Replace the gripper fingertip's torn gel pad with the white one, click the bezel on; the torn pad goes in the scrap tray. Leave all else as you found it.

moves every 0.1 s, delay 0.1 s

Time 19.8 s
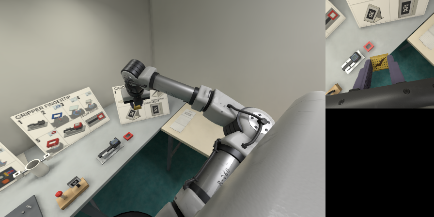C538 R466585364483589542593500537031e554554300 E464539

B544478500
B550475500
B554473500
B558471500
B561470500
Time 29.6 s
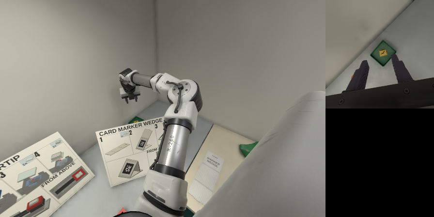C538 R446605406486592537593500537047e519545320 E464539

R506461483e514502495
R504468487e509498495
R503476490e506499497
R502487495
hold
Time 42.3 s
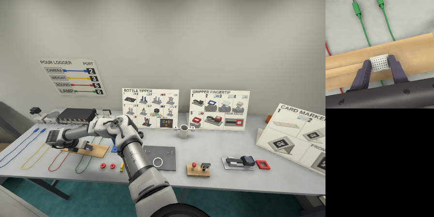C538 R379663354506592538599500483032e461582322 E520539

hold
R500500500500500500492
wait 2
R500495500
R500490500
R500484500
R500482499
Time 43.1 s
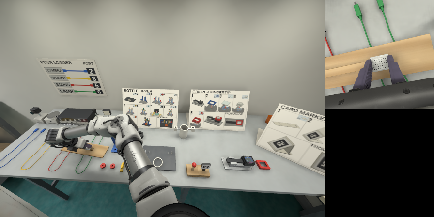C538 R379659354506592538599500483031e461580322 E520539

R500488499
hold
hold
hold
R500487500
R500473500
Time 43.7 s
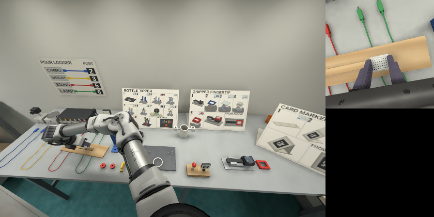C538 R379656354506592538599500483031e462578322 E520539

R501459500
R505452500
R514450500
R526455499500499499500
R539467500
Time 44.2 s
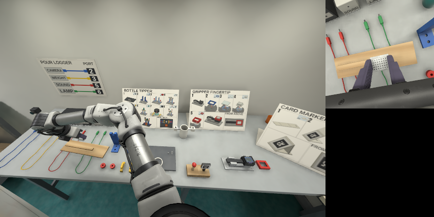C538 R381634354506592539599501484031e467566324 E520539

R549480499
R555492500
R556498500499499500500
R556501499
R557501499
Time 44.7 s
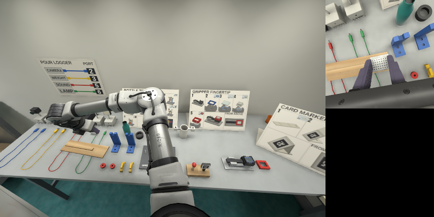C538 R410624354505592539599501486031e498555331 E520539

R557501499
R557501499500499499500
R557502499
R556501499
R556500499499499500500
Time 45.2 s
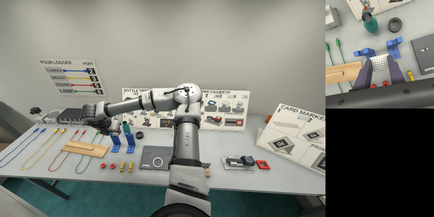C538 R437624353505592539599500487031e522552329 E520539

R556500499
R556501499
R556501499
R556501498500499500500
R556501497
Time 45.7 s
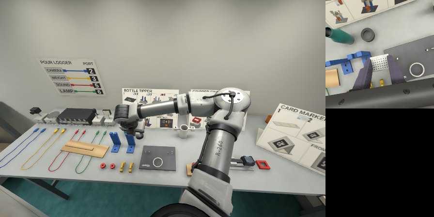C538 R470624353504592539599500488031e557550312 E520539

R556501496500499499500
R555502496
R555502495500499500500
R556502494
R556502494
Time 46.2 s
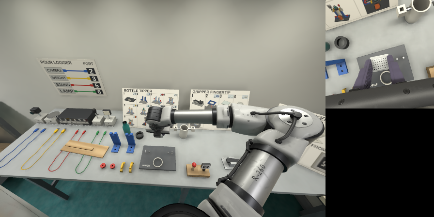C538 R497625351504592539599500490031e576550293 E520539

R556502493
R555502492499499499500
R555503491
R555503491
R556503491500499500500
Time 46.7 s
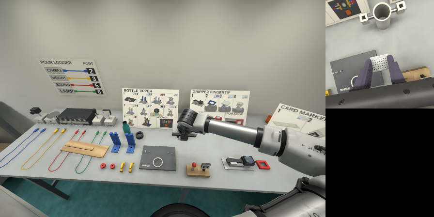C538 R530626347504592538600500491031e591553259 E520539

R555503490
R555503490
R555503490
R555504490500499500500
R555504490
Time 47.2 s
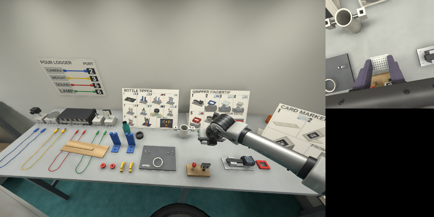C538 R560628342503592539600500493031e593557236 E520539

R555503491
R555503491500499499500
R555503490
R555503490
R555503490
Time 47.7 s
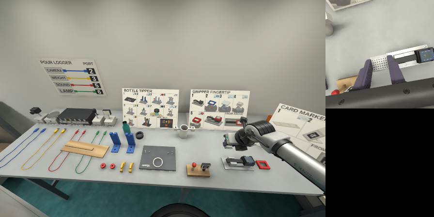C538 R590630337502592539600500494031e593563225 E520539

R555504490500499500500
R553508491
R545517492
R534527494500500499500
R519531497
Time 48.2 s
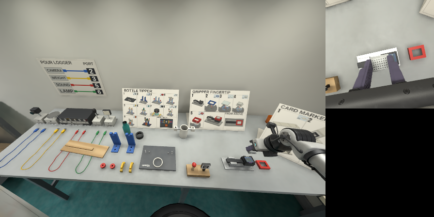C538 R615634333501592539600501496031e593569223 E520539

R506530499
R500524500
R499516500
R499509500
R499504500
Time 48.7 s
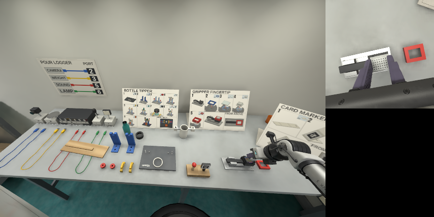C538 R620648332502592539600500496031e594577224 E520539

hold
R500500500
hold
hold
R498501500500499500500
R497502500
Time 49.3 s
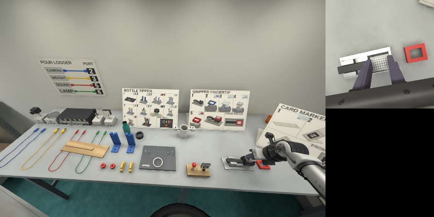C538 R619649332502592539600500496031e594577224 E520539

R497502500
hold
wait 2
R501501499
R501503499
R500504500
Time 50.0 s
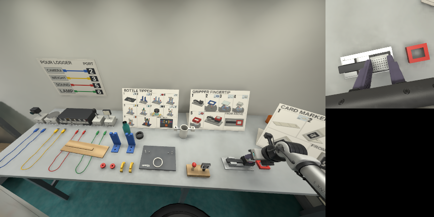C538 R619650332502592539600500496031e594578224 E520539

R500503500
R500503500
R500503500
R500504500
hold
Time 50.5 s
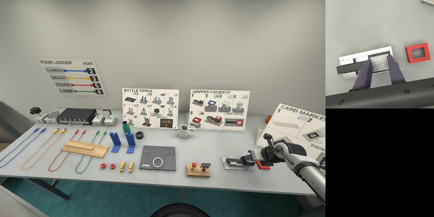C538 R619651332502592539600499496031e594578224 E520539

hold
R500502500
R500500500
R499500500
hold
R500501499
hold
R501500499
hold
R501500500
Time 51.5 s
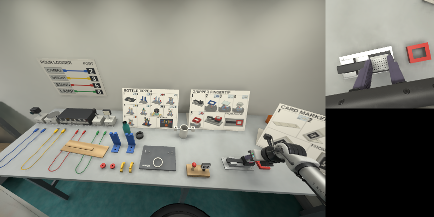C538 R618651332502592539600500496031e594578224 E520539

R501500501
R500500501
hold
R500501500
R500502500
hold
R500502500
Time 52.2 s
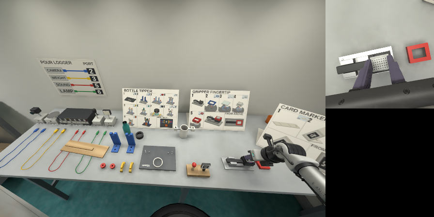C538 R619651332502592539600500496031e594578224 E520539

hold
hold
R500502500500500500516
hold
hold
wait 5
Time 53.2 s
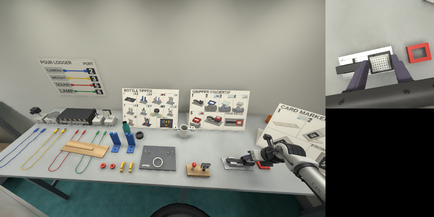C538 R619652332502592539600500496047e594579224 E520539

R500489500500500500524
R503480500
R517480498
R534486498
R545494498
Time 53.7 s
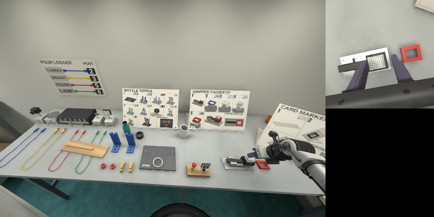C538 R624645331502592539600500496052e594576224 E520539

R547503498501500500500
R539513498
R528522498
R515527499
R505526500501501500500
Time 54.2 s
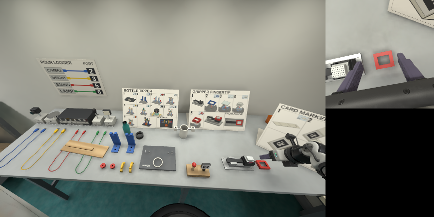C538 R643650331501592540600500497071e595582232 E520539

R500520500
R500514499
R500507500
hold
hold
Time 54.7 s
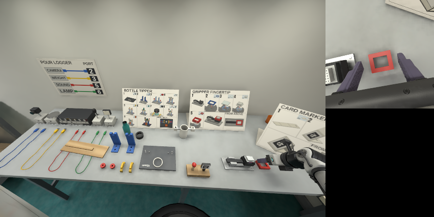C538 R644658331501591541600500496071e595587233 E520539

hold
R501507500
R501514500
R500516501
R501514500
R501512500
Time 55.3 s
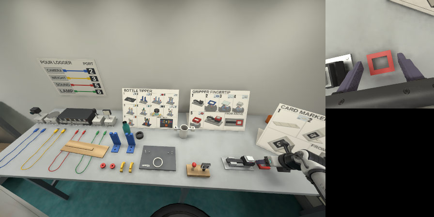C538 R644663331501591541600500496071e594590234 E520539

R500509500
hold
R500501499
R500500499500500500472
hold
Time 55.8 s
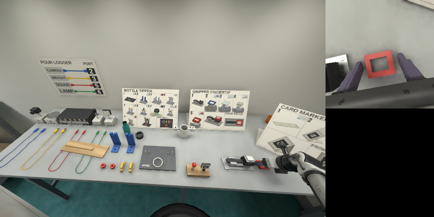C538 R644667331501591541600500496071e594592234 E520539

hold
hold
hold
hold
hold
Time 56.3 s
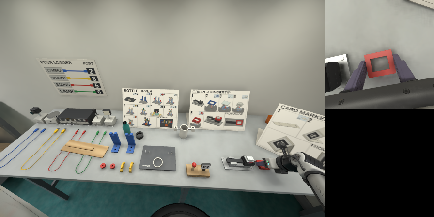C538 R644667331501591541600500496053e594592234 E520539

hold
R500495500
R500490500
R500484500
R500482501
R500488501
R500496500
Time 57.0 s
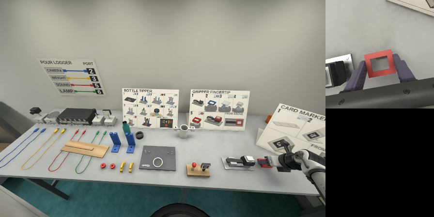C538 R644661331502591541600500496053e594588233 E520539

hold
hold
R500490500
R499480500
R493470500
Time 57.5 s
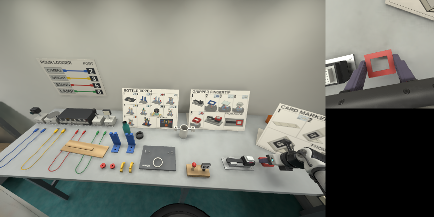C538 R644657331502591541600500496053e594587233 E520539

R484466501
R472472502
R462483502
R460493502
R463499502
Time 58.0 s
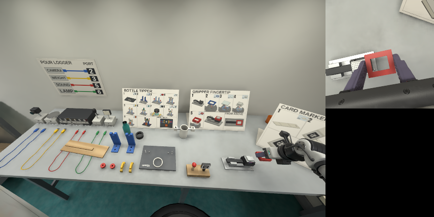C538 R630644331502591541600500496053e594577226 E520539

R471504502
R479508501
R489510501
R496510500
hold
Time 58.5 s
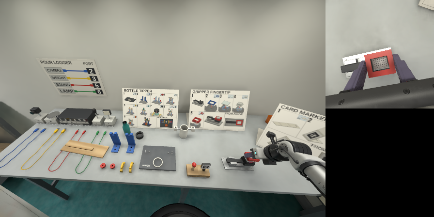C538 R619647332501591541600500496053e593576223 E520539

R500502500
hold
hold
R500504500
R500507499
R500507500
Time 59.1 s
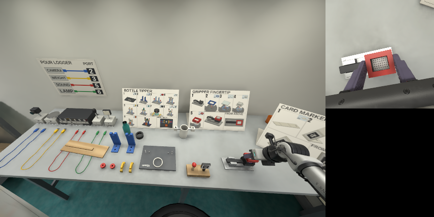C538 R619649332501591541600500496053e594577223 E520539

R500506500
R500507500
R500507500
hold
hold
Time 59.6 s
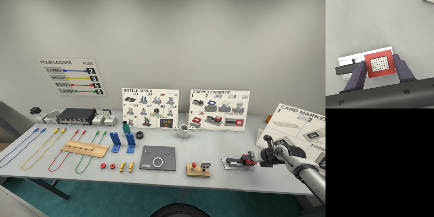C538 R619653332501591541600500496053e594579223 E520539

hold
R500504500
R500507500
R500507500
R500507500
R501507500
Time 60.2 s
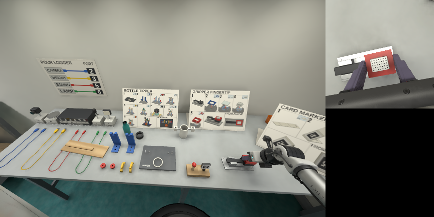C538 R619654332501591541600501496053e594580224 E520539

hold
hold
R501504500
R501501500
R501500500
R501499500
hold
hold
R501500500
R501501500500500499518
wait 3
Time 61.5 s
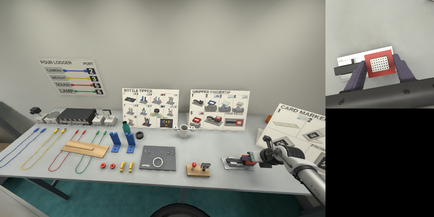C538 R619654332501591541600500496054e594580223 E520539

hold
hold
hold
hold
R500489500500500500539
R499477499
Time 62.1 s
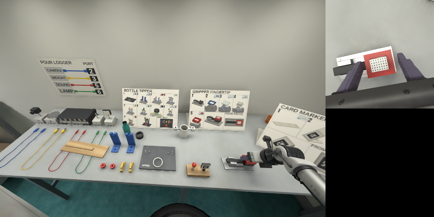C538 R619654332502591541600500496071e593579223 E520539

R499466495
R500459491
R500459487
R499463486
R499469487
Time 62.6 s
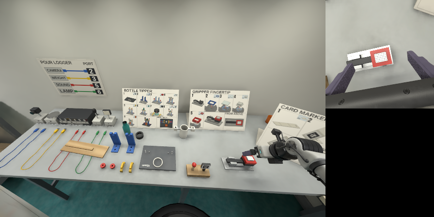C538 R619636328502591541600499496110e592570219 E520539

R500475489
R499482492
R499488494
R500494497
R501498500
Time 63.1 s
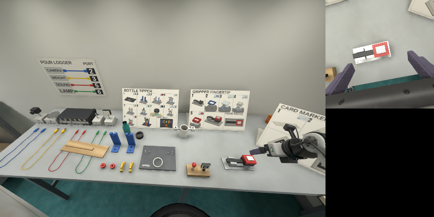C538 R618624323502591541600500496110e590564213 E520539

hold
R500500500
hold
hold
hold
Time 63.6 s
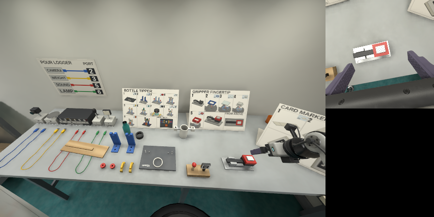C538 R618623323502591541600500496110e590564213 E520539

hold
hold
hold
hold
hold
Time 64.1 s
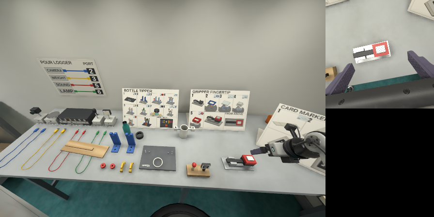C538 R618623323502591541600500496110e590564213 E520539

done
